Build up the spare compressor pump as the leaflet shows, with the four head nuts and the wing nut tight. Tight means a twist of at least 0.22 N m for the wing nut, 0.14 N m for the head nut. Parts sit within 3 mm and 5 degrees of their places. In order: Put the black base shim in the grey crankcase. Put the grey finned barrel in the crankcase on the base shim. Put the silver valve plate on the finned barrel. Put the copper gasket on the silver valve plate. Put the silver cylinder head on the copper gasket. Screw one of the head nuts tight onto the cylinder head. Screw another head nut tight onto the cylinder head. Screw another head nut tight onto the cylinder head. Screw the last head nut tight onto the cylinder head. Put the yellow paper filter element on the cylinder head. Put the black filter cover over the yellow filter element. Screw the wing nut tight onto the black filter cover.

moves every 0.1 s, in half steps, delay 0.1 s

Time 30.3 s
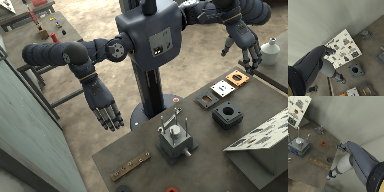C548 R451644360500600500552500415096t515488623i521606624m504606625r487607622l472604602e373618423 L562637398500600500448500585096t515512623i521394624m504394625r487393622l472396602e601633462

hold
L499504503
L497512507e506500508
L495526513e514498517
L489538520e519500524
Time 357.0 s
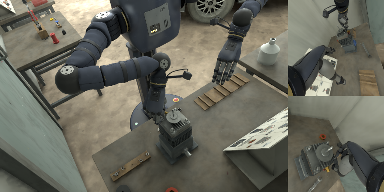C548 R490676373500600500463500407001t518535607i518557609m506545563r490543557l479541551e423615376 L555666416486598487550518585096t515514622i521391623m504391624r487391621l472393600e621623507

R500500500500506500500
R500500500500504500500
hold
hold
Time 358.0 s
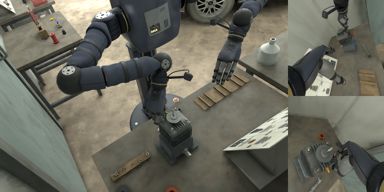C548 R490676373500600500460500409003t518533607i518558609m506545563r490543557l479541551e424616375 L555666416486598487550518585096t515514622i521391623m504391624r487391621l472393600e621623507

Rt500490501i499511499m500499505r500498503l500499504
Rt499493501m500498507r500497504l500499503
Rt499496499m500499507r500498506l501497504
Rm500500506l500499504
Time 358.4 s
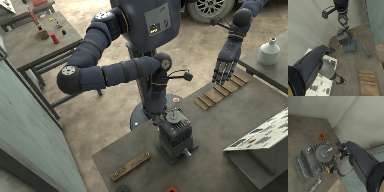C548 R490676373500600500459500409017t517524608i517569608m506543568r490541559l478540554e424616375 L555666416486598487550518585096t515514622i521391623m504391624r487391621l472393600e621623507

Rr500500504l500499504
hold
Rr500500502
Rm500500501l500500501
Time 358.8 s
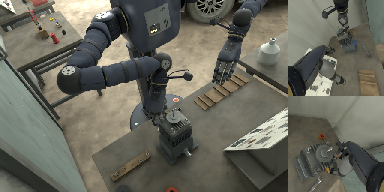C548 R490676373500600500459500409018t517524606i517570608m506543573r490540565l479539559e424616375 L555666416486598487550518585096t515514622i521391623m504391624r487391621l472393600e621623507

hold
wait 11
R500500500500486500500
R500500500500472500500
R499500498500468500500
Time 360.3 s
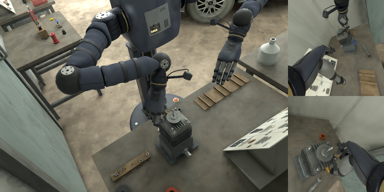C548 R490676373500600500466500406018t517524606i517570608m506543574r490540566l478539560e423615376 L555666416486598487550518585096t515514622i521391623m504391624r487391621l472393600e621623507

R499500498500468500500
R500500500500468500500
R500500500500468500500
R499500498500466500500
